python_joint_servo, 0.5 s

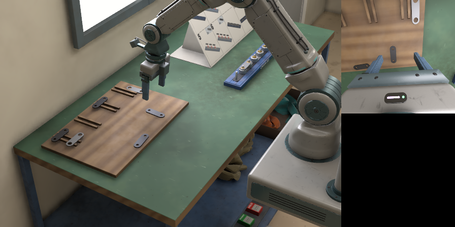R joints -8 34 -7 99 6 42 -3, 608 21 92, 10 0 -100, 1 -100 0, 88. Torso joints 495. Base. Camera -254 1257 1058, 44 -69 -58, -85 -53 -2
arm.servo_j([-0.135, 0.588, -0.128, 1.721, 0.102, 0.740, -0.049])
arm.gripper.move(0.088)
torso.move(0.495)
base.move(0.000, 0.000, 0.000)

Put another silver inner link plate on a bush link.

arm.servo_j([-0.323, 0.725, -0.130, 1.466, 0.085, 0.829, 0.163])
